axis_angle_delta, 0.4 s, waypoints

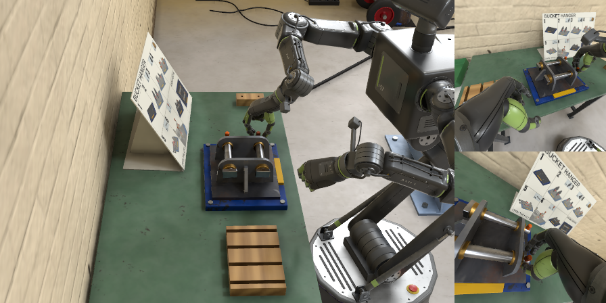R 532 -5 966, 0 -1 -100, 83 -55 1, 24, tips 15 27 124, 24 66 125, 6 66 125, -10 40 66, -21 39 60. L 479 289 1019, -20 -55 -81, -97 25 7, 29, tips 15 -16 124, 15 -77 125, 7 -43 74, -10 -40 66, -21 -39 60. Base. Camera 1106 1419 2072, -25 -75 -61, -96 29 3

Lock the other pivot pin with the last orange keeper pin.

right position: -0.4 -1.0 2.4; rotation: 0.76 -0.30 0.58 2.6; gripper: 2.5; thumb: 0.0 -0.1 0.0; index: 0.0 0.0 0.0; middle: 0.0 0.0 0.0; ring: 0.0 0.0 0.0; little: 0.0 0.0 0.0
left position: 0.0 0.0 0.0; gripper: 2.9; thumb: 0.0 0.0 0.0; index: 0.0 0.0 0.0; middle: 0.0 0.0 0.0; ring: 0.0 0.0 0.0; little: 0.0 0.0 0.0
base: 0.0 0.0 0.0
